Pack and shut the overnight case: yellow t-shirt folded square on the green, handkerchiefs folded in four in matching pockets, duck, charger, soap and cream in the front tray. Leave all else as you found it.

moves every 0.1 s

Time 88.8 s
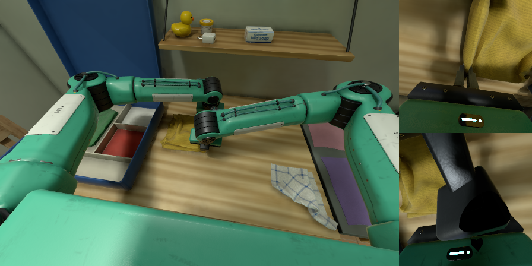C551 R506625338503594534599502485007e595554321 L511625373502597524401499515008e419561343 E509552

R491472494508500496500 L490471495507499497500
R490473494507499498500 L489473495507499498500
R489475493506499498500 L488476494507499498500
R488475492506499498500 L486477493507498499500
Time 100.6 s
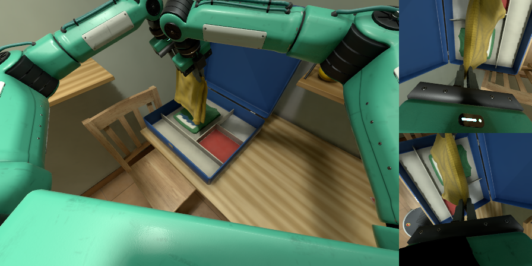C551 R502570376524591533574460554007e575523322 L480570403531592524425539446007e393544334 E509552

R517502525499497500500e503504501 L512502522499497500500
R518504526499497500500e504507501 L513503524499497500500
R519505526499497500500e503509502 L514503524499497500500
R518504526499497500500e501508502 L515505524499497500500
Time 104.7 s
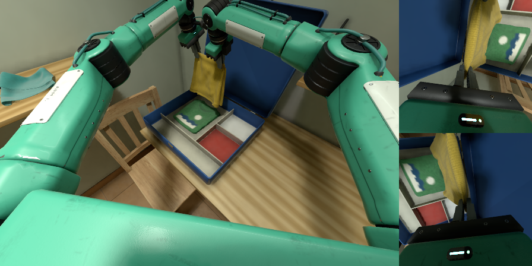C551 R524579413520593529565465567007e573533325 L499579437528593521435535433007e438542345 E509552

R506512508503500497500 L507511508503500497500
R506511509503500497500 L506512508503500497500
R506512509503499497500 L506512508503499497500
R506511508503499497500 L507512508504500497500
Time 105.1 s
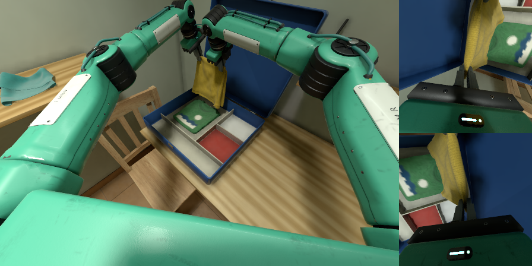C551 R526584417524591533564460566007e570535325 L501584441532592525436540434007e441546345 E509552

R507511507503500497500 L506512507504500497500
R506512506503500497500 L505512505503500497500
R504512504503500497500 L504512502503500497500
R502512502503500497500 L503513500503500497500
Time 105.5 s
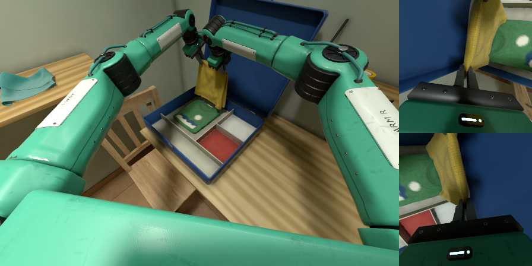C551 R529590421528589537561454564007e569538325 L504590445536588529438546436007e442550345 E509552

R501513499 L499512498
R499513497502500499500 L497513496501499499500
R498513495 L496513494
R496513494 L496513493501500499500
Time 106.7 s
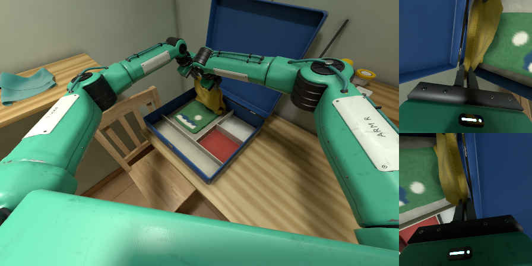C551 R522609413533585542559447561007e570545326 L496608437540585535441553439007e419563342 E509552

R489511486501500498500 L488511486
R488511486502500498500 L488511487501500498500
R489510487 L489511487
R489511487501500499500 L489513487501500499500
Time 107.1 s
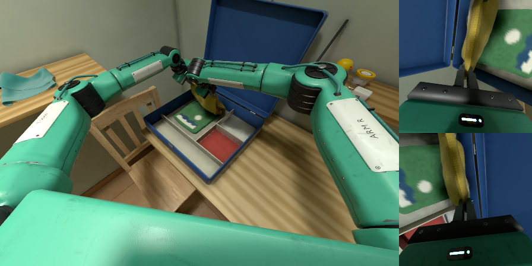C551 R517613408535583544558444560007e569548326 L491613432542583536442555440007e409567339 E509552

R489512487501500498500 L489512487502500499500
R489514486 L488513486502500499500
R489514485501500499500 L488513486501500498500e483506492
R489513486502500499500e491506500 L488513486e484507491
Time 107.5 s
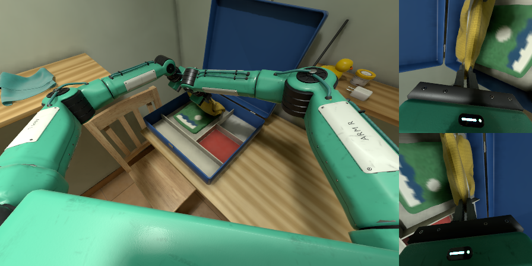C551 R511620402536582545557442559007e566551326 L486620427544581538444558441007e400570335 E509552

R489513486e489505500 L488512486501500499500e485508491
R490512487501500498500 L489511487502500499500
R491512488501500498500 L490511488
R491511489501500499500 L491511489501500499500
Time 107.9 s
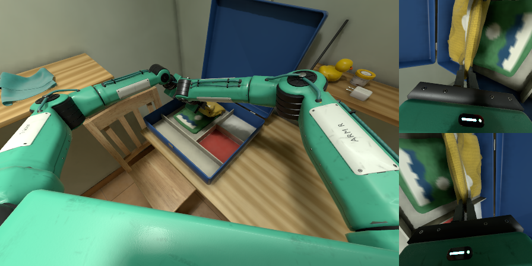C551 R507625398538580546555440558007e562553327 L481625422545580540444560442007e393573331 E509552

R493509490501500499500 L492509491501500498500
R494507491502500499500 L494507492
R496504494 L497503494
L499500497501500500500
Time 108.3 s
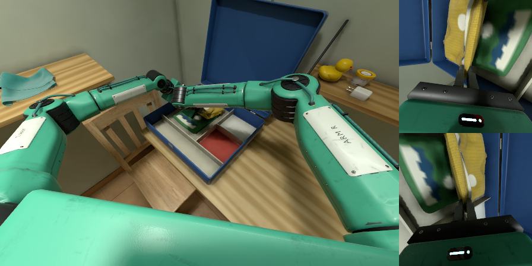C551 R504629394539579548555438557007e560555326 L478629419546579540446561443007e389575328 E509552

hold
hold
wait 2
L501498499
L501498500
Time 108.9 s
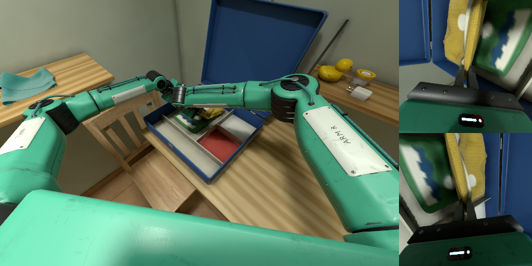C551 R503629394539579548555439557007e560555326 L478629419546579541445562443007e389575328 E509552

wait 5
L501499499
hold
hold
hold
R499502495500500499500 L498502496
R496505492 L496505493
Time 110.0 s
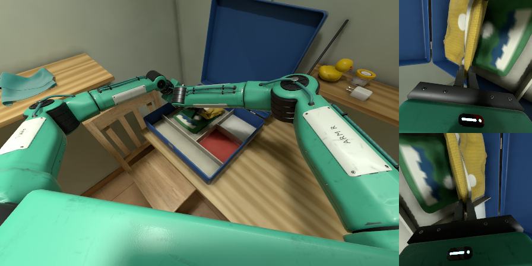C551 R503630394539579548555438557007e560555326 L477629419546579541445562443007e389576328 E509552

R494508491501500499500 L494507491501500499500
R494508492 L493506492
R494508492501500499500 L493507492501500499500
R494508492 L495508491
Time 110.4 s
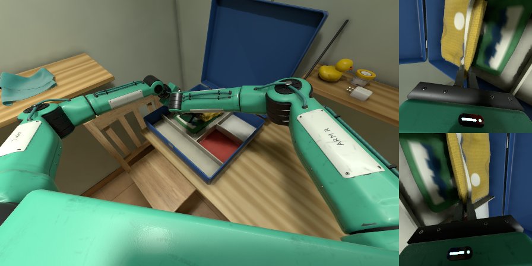C551 R500634391540578549554437556007e557558326 L475633415547578542446563444007e385577325 E509552

R493509491501500499500 L495509491
R493508491 L494508491501500499500
R494508492 L494508490
R494508492501500499500 L493508490
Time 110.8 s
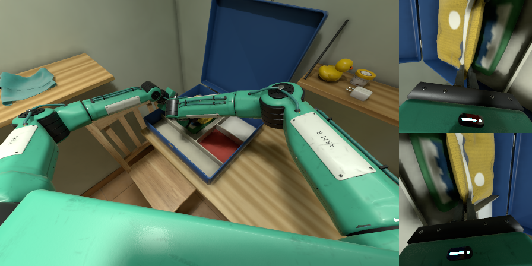C551 R497638388540577549554436555007e554561326 L472637412548577542447564444007e382579322 E509552

R493508491 L493507491501500500500
R492508490 L493508490
R493507490501500500500e490505499 L493508490501500499500
R493507491e490503498 L493507491e493501494
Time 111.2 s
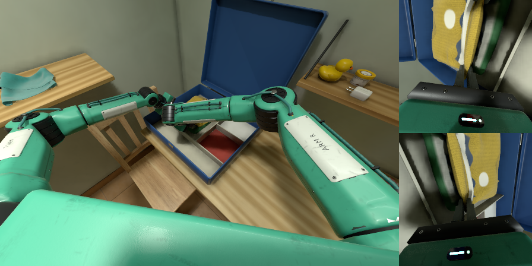C551 R494642384541576550553435555007e551563325 L469641408549576543447565445007e378580319 E509552

R493506491501499499500 L492506491
R495504492 L494504493
R498502495 L497504495
hold
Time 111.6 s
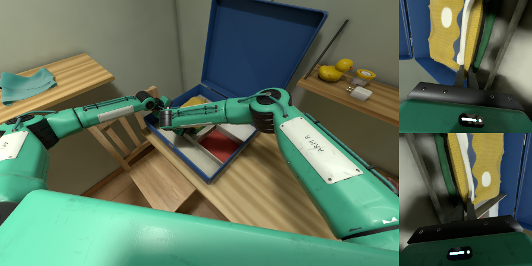C551 R491644382541575551552434555007e549564325 L466644406549576543448565445007e376580317 E509552

hold
hold
R498500496 L498499496
R496501493 L497500495
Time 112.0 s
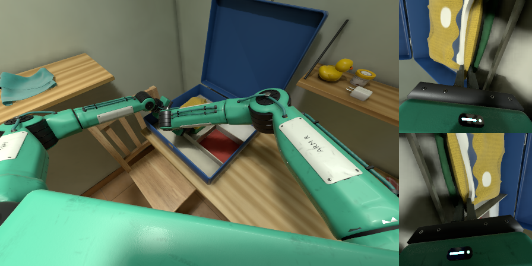C551 R490644381541576551552435555007e548564325 L465644405549576543447565445007e375580316 E509552

L497500496
hold
R501499499
hold
hold
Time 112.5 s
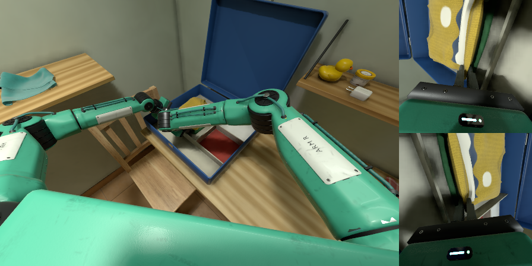C551 R490645380541575551552434555007e548565325 L465644405549576543447565445007e375580316 E509552

R501499499500501500503 L501499499501500500506
hold
R501498499500500500510 L500498498500500500506
hold
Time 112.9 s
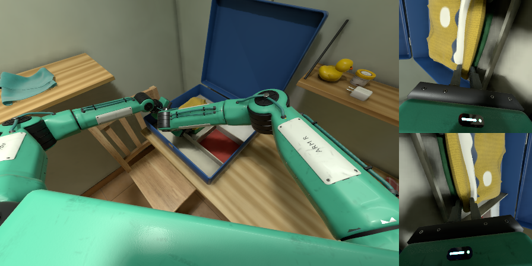C551 R490645380542576551552435555020e548565324 L465644405549576543447565446020e375580316 E509552

R501498499500500500510 L500497499500500500510
R500499498
R499498498 L500497498
R498496496500500501500 L499496495
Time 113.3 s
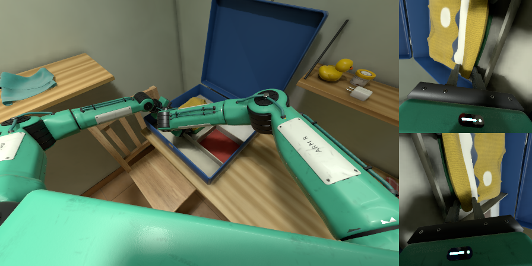C551 R490644380542576551552435555030e547565324 L464644404549576543448565445030e374580315 E509552

R497494494499500502500 L496493493499500501500
R495492492 L493490491498500502500
R493489490498500501504 L492488490498500502504
R492486490498500502500 L493487490
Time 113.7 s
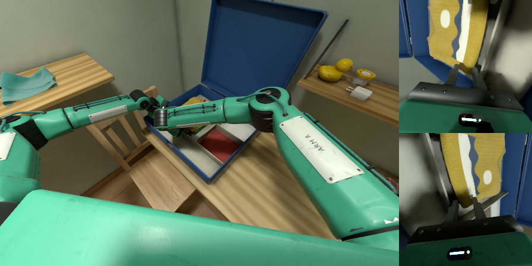C551 R487641377540578549554437556034e548563325 L461640401547578542446563444034e371578314 E509552

R494484491498500502500 L494485492498500502500
R498480491497500504500 L497480494496501504500
R502476491495501506500 L500475495495501506500
R506471489494501507500e518484504 L504471494494501507500
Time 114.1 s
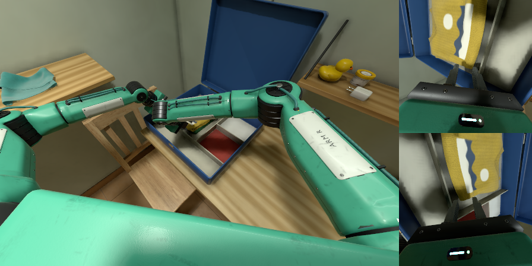C551 R486632373535583544558444559034e552559326 L460631399543583537442556441034e370573314 E509552

R507467486494501507500 L506467492494501507500e507483512
R510465485494502507500 L506465492494501507500e508480513
R512466485494502507500 L507466491494502507500e511483514
R513471484495502506500 L510471490494503507500
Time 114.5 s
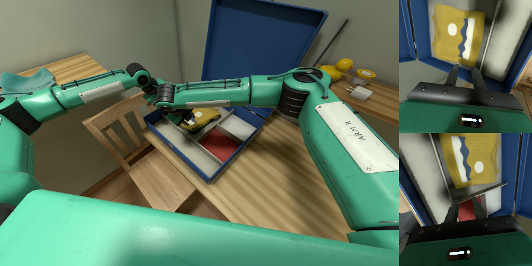C551 R490617367526589536565456562034e563551327 L462617395535590528435544438034e372566318 E509552

R515475482495503505500 L512474490496503506500
R519478479496503505500 L515477489497503505500
R522479477497504504500 L519478487497503504500
R524479474497504504500 L522478486497504504500
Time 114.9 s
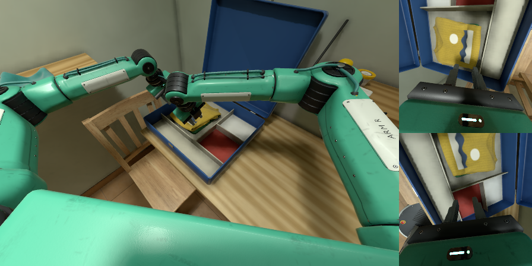C551 R498608358522593530571464561034e576547326 L469607391529593522429536439034e377561323 E509552

R524480473497504504500 L523480486497504505500
R523481473497504504500 L522482486497504505500
R521484475497504504500 L521484487498504505500
R518487478497504504500e526496493 L518486489498504504500
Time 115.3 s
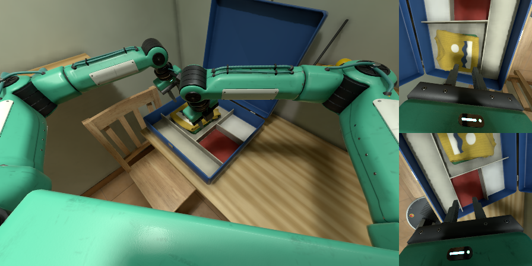C551 R507601347517595525576471558034e588545323 L478600385523596517423529442034e384557329 E509552

R515490482498504504500 L514489491498503504500e515491510
R508495490 L508494494e509492506
R503498496 L503497497499501501500e505497503
R500500499499500500500 L500499499
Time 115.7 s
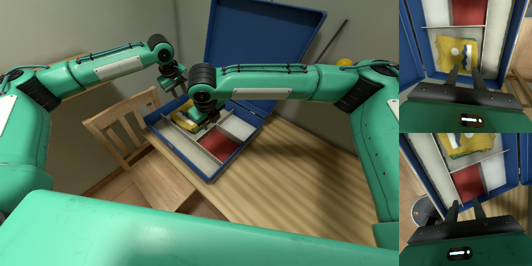C551 R510599344515596524578474556034e594544322 L480598384521597514421525444034e387554331 E509552

hold
hold
R503499498500499500500 L503499497500499500500
R515502494499496501500 L512501488499495500500
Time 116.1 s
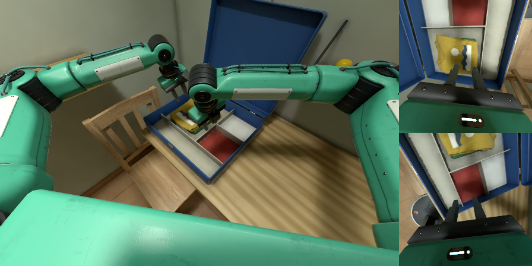C551 R511600344514596523578475558034e594544321 L481599383521597514422525442034e388555331 E509552

R529505489498492502500 L523504479497492501500
R538505486497490502500 L531506472497490501500
R540505486497489502496 L534506469497489501497
R539506486497489501500 L533506468496490501507
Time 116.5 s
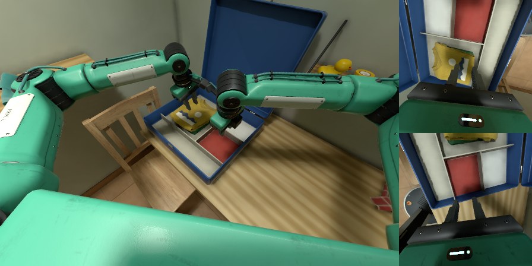C551 R526602339508597521569479570030e611547314 L494602371518598513432521430031e394556335 E509552

R540507486497490501500 L533506467496490501500e527502512
R542508485496490501500 L535507466496490501500e529502512
R543509484496490502500 L537507465496490501500e533504512
R543508484497490502500 L538507464496490501500e535505511
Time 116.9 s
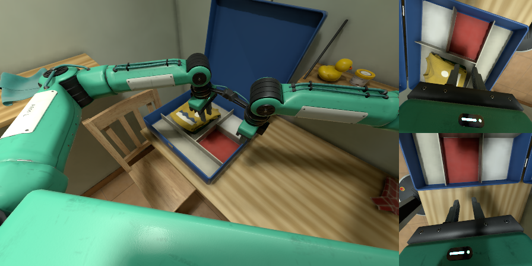C551 R544606333503599517558485580030e630550301 L509605357515599509443516419031e407557340 E509552

R543507483497489501497 L537507464497490501496e537506510
R542506483497489501500 L536507465497490501500e539504509
R541507484497490501500 L535508466496490501500
R541506485497490502500 L534506468496489500500
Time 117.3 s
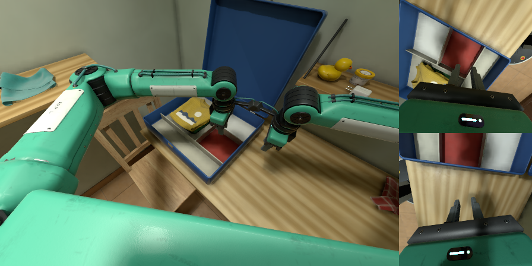C551 R562609326498599513544490589027e645552282 L525608343512599506456511411027e424558344 E509552

R541507485497490502500e525502454 L533507468496489500500
R538506485497490501500e522499457 L531507469496490501500
R535505485497489501495e516500461 L528506471497490501495
R532504487496489501500e514503464 L526506473497490500500
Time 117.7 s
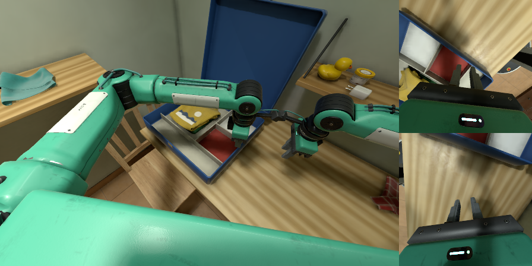C551 R579612320494600507529495595022e655552262 L538611330510600503471506405022e440562345 E509552

R529503489497490501500e510498470 L524504476496490500500
R526504490497490501500e508500473 L521505478496490501500
R521502492497491501500e506502479 L518502483497491501500
R512501495498494501500e503499489 L510500490498494500500
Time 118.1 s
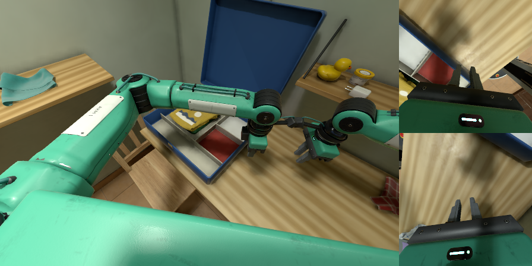C551 R589613317491600502517499599022e659552250 L546613323508600499483501401022e452564344 E509552

Re500501498 L502500496
hold
hold
hold
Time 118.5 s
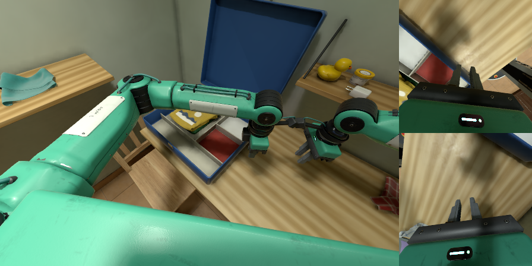C551 R590614316491600501515500599022e659552249 L547613322508600498485500401022e453564344 E509552

hold
hold
R498499499 L498500500
hold
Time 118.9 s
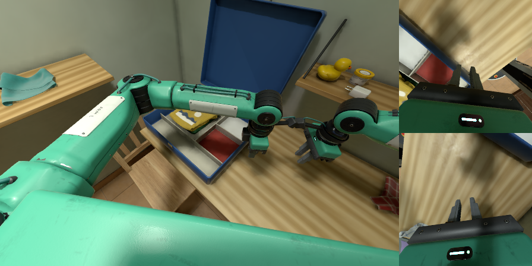C551 R590614316491600501515500599022e659552249 L547613322508600499485500401022e452564344 E509552

hold
hold
hold
B499497493
B497491481
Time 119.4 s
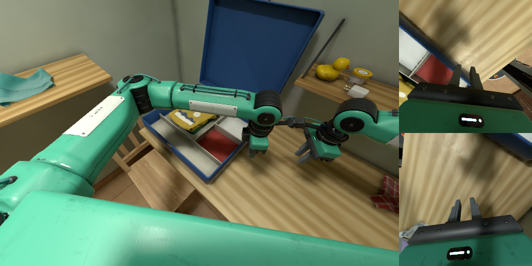C551 R590614316491600501515500599022e660552250 L548613322509600498485500401022e452564343 E509552

B495485468
B493479456
B492475445
B490471437
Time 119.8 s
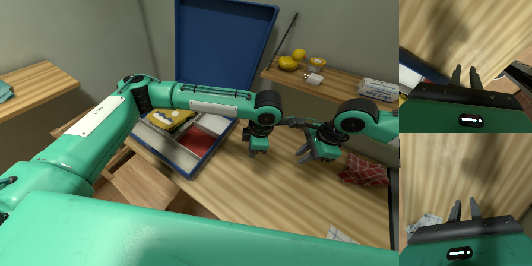C551 R590614316491600501515500599022e657552253 L547613322508600498485500401022e448564343 E509552

B489468429
R499499499 B488466426
B487465423
B487466424
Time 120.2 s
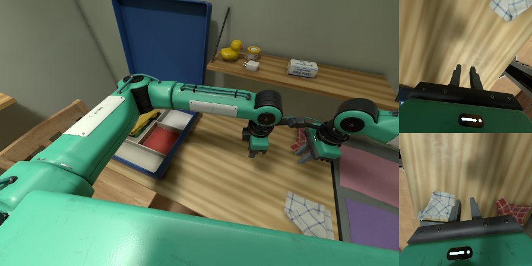C551 R590614316491600501515500599022e659552249 L547613322508600498485500401022e452564343 E509552

B488468428
B490471436
B492474444
B493479455
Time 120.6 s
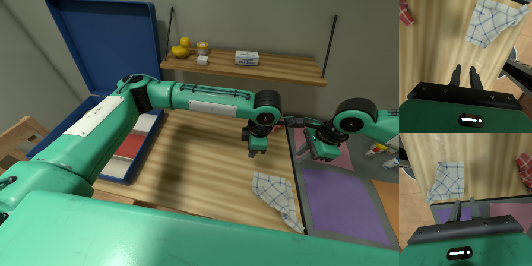C551 R589614317491600501515500599022e657553253 L547613322508600499485500401022e448564344 E509552

B495485467
B497491480
hold
hold
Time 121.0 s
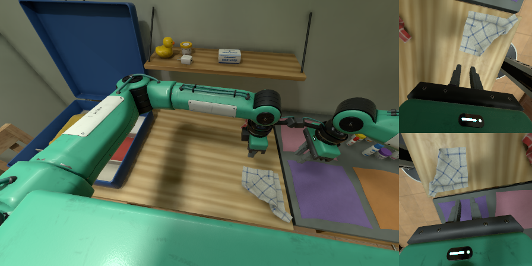C551 R589614317491600501515500599022e659553250 L547613322508600499485500401022e451564344 E509552

R497511499 L500511500 B500500500
R499524497 L504524499
R500531496 L507531499
R499532498500500499500 L506532501
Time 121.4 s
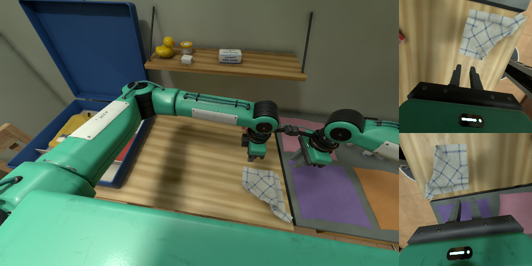C551 R589624316491600501515500599022e659555250 L549624322508600498485500401022e453569343 E509552

R496533498 L505534502500500501500
R496532499 L505534502
R497531498 L505532501
R498529498500501499503 L504530500501500500503
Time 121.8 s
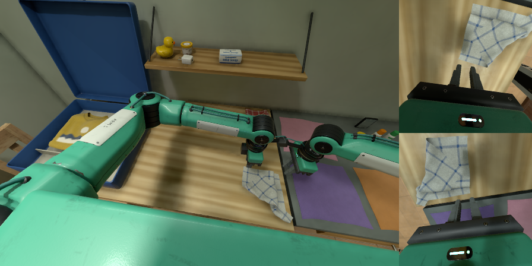C551 R588639315492600501515500599024e658560253 L552639323507600498485499401022e456577341 E509552

R497525498e497506509 L503525500e505510496
R497520498500500499495 L502521500
R498510499 L501511500500501500495
R499503499
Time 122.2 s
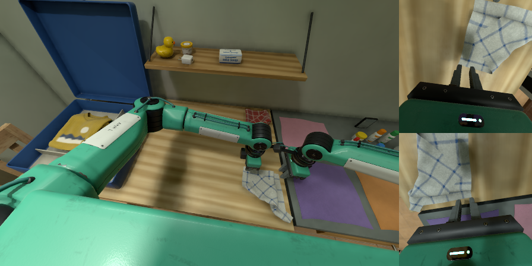C551 R588646315493600500515501599020e657563255 L553646323507600499484500401020e458581339 E509552

hold
hold
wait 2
R498503500 L500504500
R498508500 L500509501
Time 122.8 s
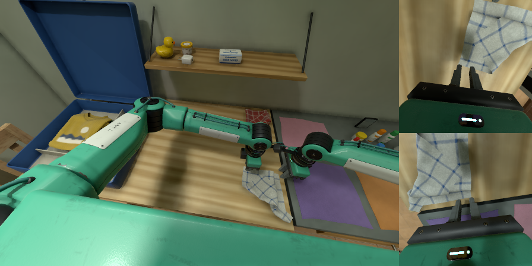C551 R588646315493600501515500599020e657563256 L553646324507600499484500401020e458581339 E509552

R499511500 L500512501
R499512500 L500512502501499499500
R499512500501500500500 L500512502
R499511500 L500512502
